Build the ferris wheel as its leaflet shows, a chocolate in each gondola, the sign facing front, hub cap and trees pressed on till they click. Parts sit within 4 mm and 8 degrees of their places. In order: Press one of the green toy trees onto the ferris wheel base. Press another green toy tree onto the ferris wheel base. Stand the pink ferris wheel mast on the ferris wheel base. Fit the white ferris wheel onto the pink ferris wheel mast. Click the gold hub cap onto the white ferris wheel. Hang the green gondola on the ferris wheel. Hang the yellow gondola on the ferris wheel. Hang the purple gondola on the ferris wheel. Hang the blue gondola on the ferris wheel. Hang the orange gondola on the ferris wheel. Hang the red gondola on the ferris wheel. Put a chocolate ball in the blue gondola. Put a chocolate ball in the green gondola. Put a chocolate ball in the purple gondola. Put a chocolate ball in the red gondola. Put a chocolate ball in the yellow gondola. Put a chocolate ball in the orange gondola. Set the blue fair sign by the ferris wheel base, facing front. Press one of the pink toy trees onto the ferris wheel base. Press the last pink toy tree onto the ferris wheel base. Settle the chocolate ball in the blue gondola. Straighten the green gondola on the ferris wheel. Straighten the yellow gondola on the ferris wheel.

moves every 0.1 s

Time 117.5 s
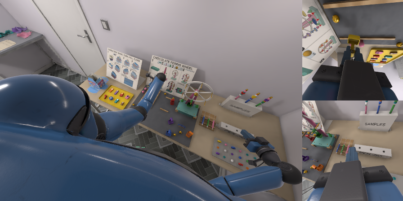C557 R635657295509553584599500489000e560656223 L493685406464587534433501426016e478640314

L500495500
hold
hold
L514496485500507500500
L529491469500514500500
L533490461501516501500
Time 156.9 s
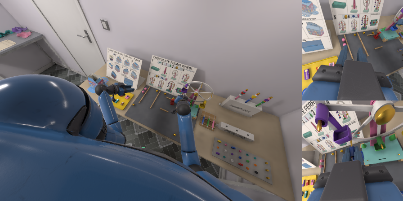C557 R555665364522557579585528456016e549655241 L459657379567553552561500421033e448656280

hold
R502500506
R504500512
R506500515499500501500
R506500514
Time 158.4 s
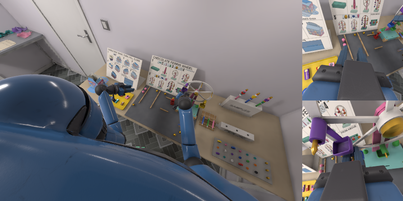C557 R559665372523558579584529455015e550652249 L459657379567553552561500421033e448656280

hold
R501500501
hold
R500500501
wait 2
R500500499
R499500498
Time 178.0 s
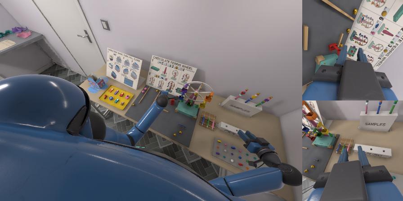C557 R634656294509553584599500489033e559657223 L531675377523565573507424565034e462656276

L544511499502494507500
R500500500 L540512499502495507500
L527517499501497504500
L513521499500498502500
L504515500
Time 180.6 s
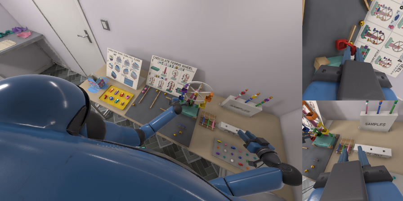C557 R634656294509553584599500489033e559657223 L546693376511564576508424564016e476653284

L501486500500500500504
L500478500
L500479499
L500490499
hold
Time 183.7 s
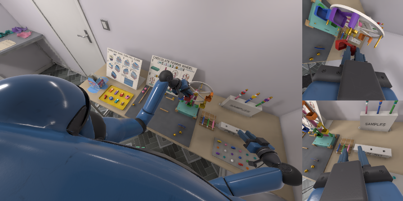C557 R634656294509553584599500489033e559657223 L562636349576565497564424495016e479647300

L515482491500517500500
L515482491500518500500
L515483493500517500500
L514488503500513500500
L513492512500508500500
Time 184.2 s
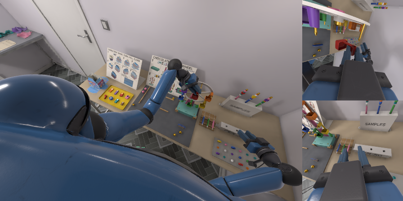C557 R634656294509553584599500489033e559657223 L570628346571565473560424475016e489637312

L508495510500504500500
hold
hold
hold
L501499497501500499500
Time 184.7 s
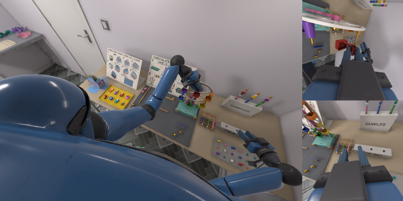C557 R634656294509553584599500489033e559657223 L572626349570565471559424473016e491634314

L502499495502500499500
hold
hold
hold
L500500501
L501500503
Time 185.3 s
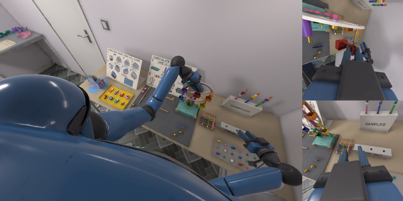C557 R634656294509553584599500489033e559657223 L573626347571565472558424472016e491635313

L503499506
L504499509
L502499506
hold
hold
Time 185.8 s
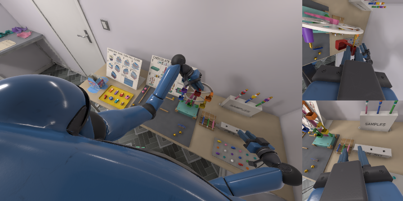C557 R634657294509553584599500489033e559657223 L574626350571565472558424472016e492633315

hold
L503500506
L506501513500501500500
L507500516
L508500516
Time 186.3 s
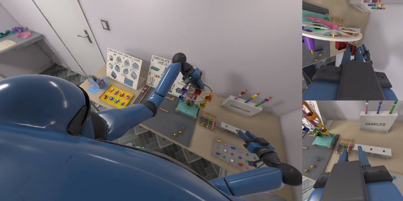C557 R634656294509553584599500489033e559657223 L576626355571565471558424472016e493630318

L506499513
L503500508500501500500
L502500504
L501501501
hold
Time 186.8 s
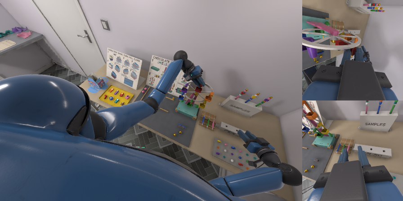C557 R634656294509553584599500489033e559657223 L578627359570565470558424471016e495627321

hold
hold
L500499499499497500500
L501499500498495500500
L502500501
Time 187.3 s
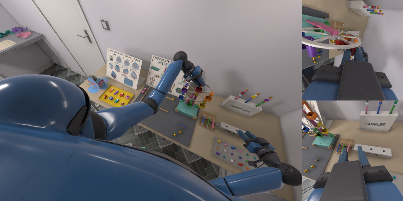C557 R634656294509553584599500489033e559657223 L579627359572564472559423475016e494628320

L502500502
L501500502
L500501501
hold
hold
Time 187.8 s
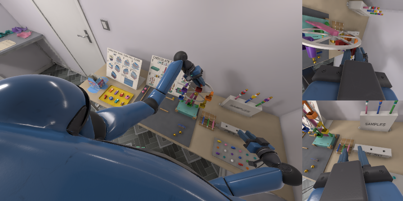C557 R634656294509553584599500489033e559657223 L579627360572564472559423475016e494627320

L499500499
L499500497
L499499497
L498499496
L497499493
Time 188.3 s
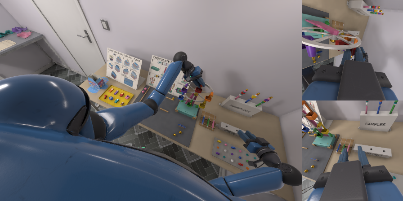C557 R634656294509553584599500489033e559657223 L578627358572564472559423475016e494628320

L496499491
L495499490501501499500
L495499489
L494499489500501499500
L494499489
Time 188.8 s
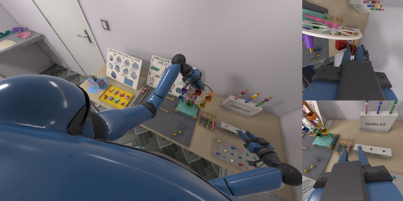C557 R634656294509553584599500489033e559657223 L576626352572563472558423474016e492632316

L494500489501501500500
L495500489
L495501489501501500500
L496500490
L497499494500501499500
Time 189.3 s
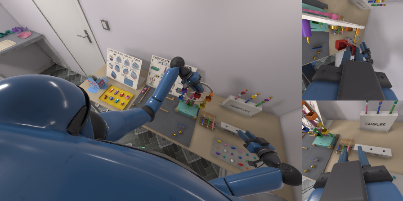C557 R634656294509553584599500489033e559657223 L573626347572564472557423471016e490636313

hold
L500500500
hold
hold
L500500503500500501500
L501500506501500502500
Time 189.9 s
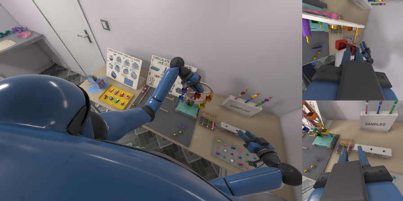C557 R634656294509553584599500489033e559657223 L573627347572564471557423471016e490636313

L503500509
L504499510
L503499506500499500500
hold
hold
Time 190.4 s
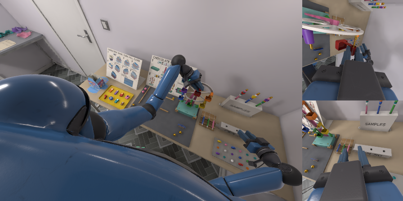C558 R634657294509553584599500489033e559657223 L574627350571565472558424471016e491633315

hold
L503499504500501500500
L506498509
L507498513
L508499515
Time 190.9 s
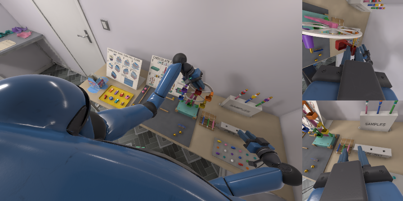C557 R634656294509553584599500489033e559657223 L577626354571565472558424471016e493631317

L507499514
L504499510
L502500505
L500501501
L500501500
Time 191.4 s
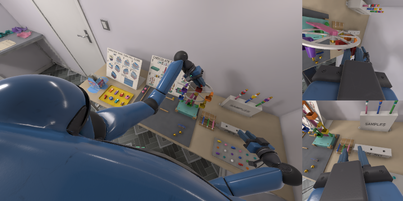C557 R634656294509553584599500489033e559657223 L579626359571565472558424471016e495628320

hold
hold
L500500499499499499500
L500499499498498499500
L500499501
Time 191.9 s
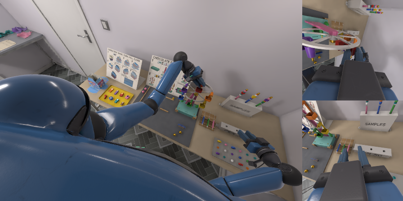C557 R634656294509553584599500489033e559657223 L579626359572564472558423473016e494628320

L501499503499499500500
L501501503
L501502501500500500500
hold
L500500500
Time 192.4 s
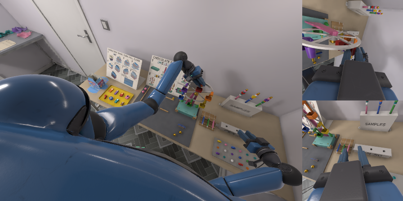C557 R634656294509553584599500489033e559657223 L579627359572563472558423474016e494628320

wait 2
L500499500
L500498500499500500500
L501498501
L501499503
L500500502
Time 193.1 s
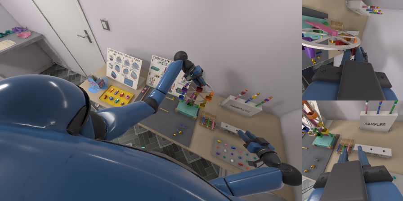C557 R634656294509553584599500489033e559657223 L580626360572563471558423475016e495627321

L499501501
hold
L500501500
hold
hold
L500501499
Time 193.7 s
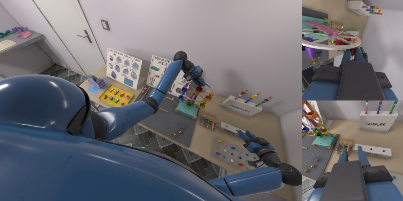C557 R634656294509553584599500489033e559657223 L580627360572563471558422474016e495627321

L499501498
L499500497
L498500497
L497500493
L495500490501500500500
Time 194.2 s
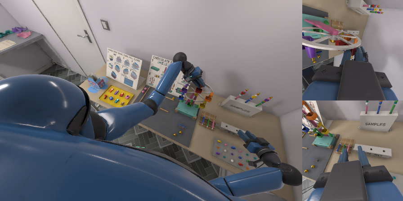C557 R634656294509553584599500489033e559657223 L578627357572563472558423474016e494629319

L494500488
L494500488501501499500
L494499489
L494499489
L495499490501501500500
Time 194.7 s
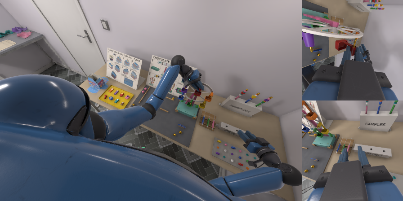C557 R634656294509553584599500489033e559657223 L575627351572563472557423472016e491633315

L495499490
L494499489500501499500
L494499489500501499500
L496500494
hold
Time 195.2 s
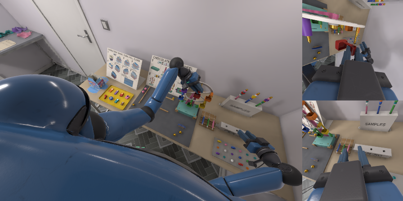C557 R634656294509553584599500489033e559657223 L573627347573563472556422471016e490636312

hold
hold
L500499500
L500498500501500501500
L501498502
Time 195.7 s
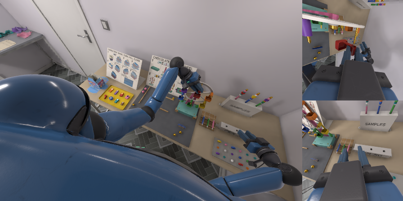C557 R634656294509553584599500489033e559657223 L573626347572564472556423470016e490636313

L503498505501500502500
L505499509
L504500508
L502500504
hold
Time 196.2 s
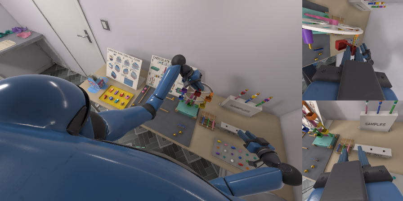C558 R634657294509553584599500489033e559657223 L574626350571565472558424470016e492633315

hold
L501499504
L504499510499501499500
L506499514
L507500515500500500500
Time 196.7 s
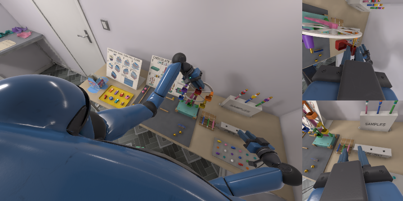C557 R634656294509553584599500489033e559657223 L576626355571564471557423470016e493631317

L507500513
L505500510
L502501506
L501501502
L500501500
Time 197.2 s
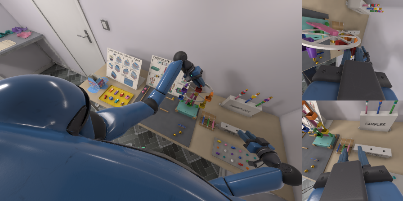C557 R634656294509553584599500489033e559657223 L579627359571564472557424470016e494628320

hold
hold
hold
L500499499499498500500
L501499499498496500500
L501499500498497500500
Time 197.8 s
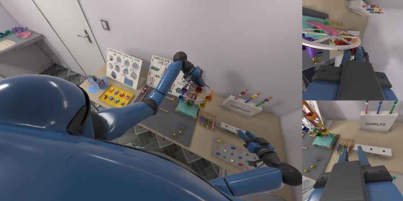C557 R634656294509553584599500489033e559657223 L579627358572564473558423473016e494629319

L502500502
L501501503
L500502501
hold
L499501500
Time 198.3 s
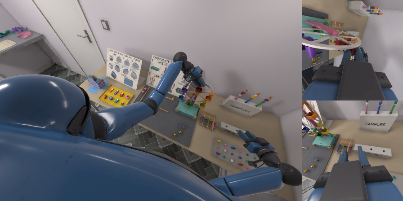C557 R634656294509553584599500489033e559657223 L579627359572563473558423474016e494628320

hold
hold
hold
L499499500
L499498500
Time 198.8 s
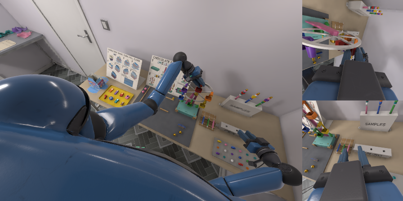C557 R634656294509553584599500489033e559657223 L579627359572564473558423474016e494628320

L500498501
L501498503
L501500502
hold
L500502500501500499500
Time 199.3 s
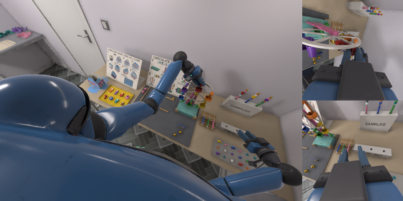C557 R634656294509553584599500489033e559657223 L579627360572564473558423474016e494628320

L500501500
L500500500500500500500
hold
hold
L499500499
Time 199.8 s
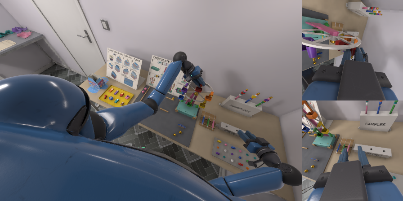C557 R634656294509553584599500489033e559657223 L579627360573563473558423474016e494628320

L498499498
L498499498
L498498497
L496499493
L495500490500501500500
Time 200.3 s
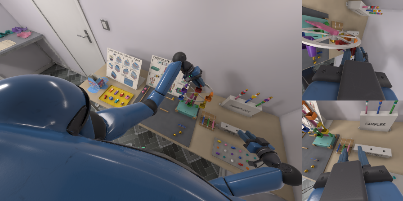C557 R634656294509553584599500489033e559657223 L578626358573563473558423474016e493630319

L495500489
L495499489501501500500
L495499490501501499500
L496499490
L496499489500501500500
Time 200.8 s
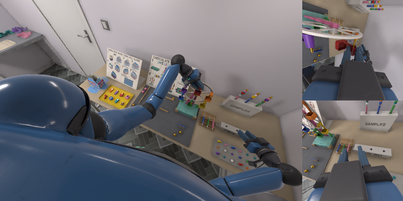C557 R634656294509553584599500489033e559657223 L575626352573563473557422472016e491633316

L495499489
L495498488501501500500
L495498488501501499500
L496499493
L498500498
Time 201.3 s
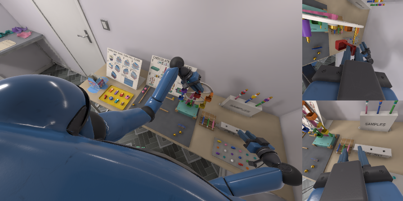C557 R634656294509553584599500489033e559657223 L573626347573563472556423470016e490636313

hold
hold
hold
hold
L501499502500501501500
